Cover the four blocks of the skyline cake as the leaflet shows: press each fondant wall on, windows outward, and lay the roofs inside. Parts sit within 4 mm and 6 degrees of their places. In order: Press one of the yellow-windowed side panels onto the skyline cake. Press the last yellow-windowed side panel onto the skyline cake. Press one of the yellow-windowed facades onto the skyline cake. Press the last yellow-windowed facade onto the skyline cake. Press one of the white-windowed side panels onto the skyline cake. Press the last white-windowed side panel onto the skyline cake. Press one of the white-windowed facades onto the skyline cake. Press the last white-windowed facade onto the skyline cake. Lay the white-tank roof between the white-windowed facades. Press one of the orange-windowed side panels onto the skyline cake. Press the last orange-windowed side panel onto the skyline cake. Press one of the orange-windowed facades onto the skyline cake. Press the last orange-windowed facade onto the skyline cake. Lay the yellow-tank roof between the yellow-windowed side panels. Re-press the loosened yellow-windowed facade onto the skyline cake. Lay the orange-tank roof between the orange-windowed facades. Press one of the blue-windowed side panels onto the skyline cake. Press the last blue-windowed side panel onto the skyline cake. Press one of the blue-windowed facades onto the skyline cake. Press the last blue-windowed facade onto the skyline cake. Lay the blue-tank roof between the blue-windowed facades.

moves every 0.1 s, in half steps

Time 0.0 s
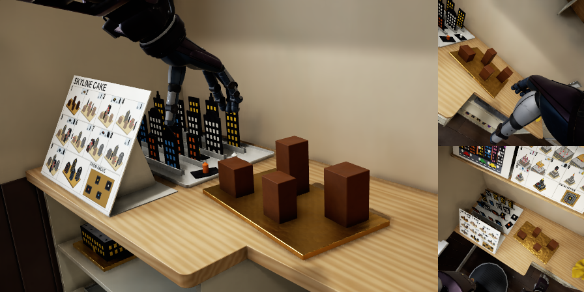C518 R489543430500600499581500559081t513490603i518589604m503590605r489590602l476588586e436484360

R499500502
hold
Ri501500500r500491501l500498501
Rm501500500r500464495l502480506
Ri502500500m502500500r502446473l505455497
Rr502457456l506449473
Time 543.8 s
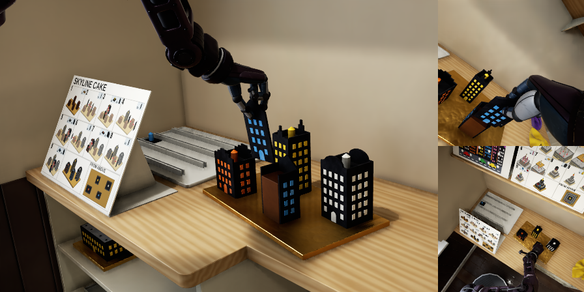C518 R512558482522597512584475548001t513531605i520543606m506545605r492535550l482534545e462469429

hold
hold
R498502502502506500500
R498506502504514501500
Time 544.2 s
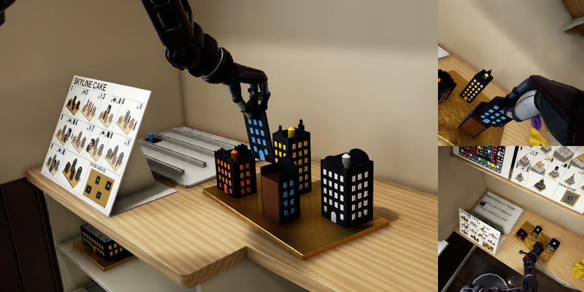C518 R512558482522597512584475547001t513531605i520543606m506545605r492535550l482534545e462469429

R497514504504518501500
R497526504504516501500
R495550503
R496570501500504500500
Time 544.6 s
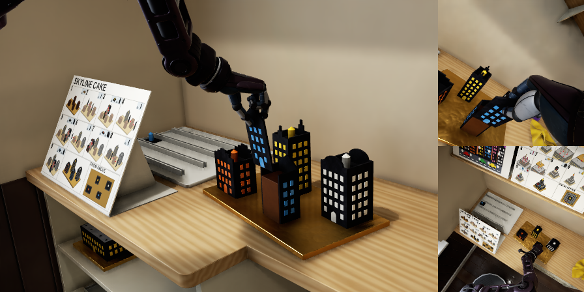C518 R512563483523597513589474538001t513531605i520543606m506545605r492535550l482534545e464474431

R496584501
R498586502e527568526
R497578504e523560529
R500564502
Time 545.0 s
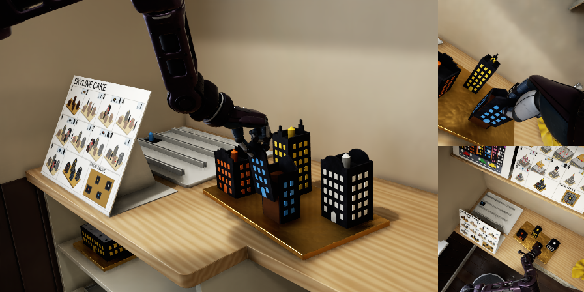C518 R512578483523597512589474538001t513531605i520543606m506545605r492535550l482534545e470486434

R500550502
R498538500
R498522500
hold
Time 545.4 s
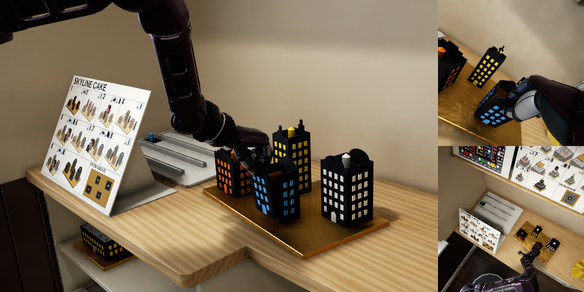C518 R512588483523597512589474538001t513531605i520543606m506545605r492535550l482534545e471493438

hold
hold
hold
Rt502506498
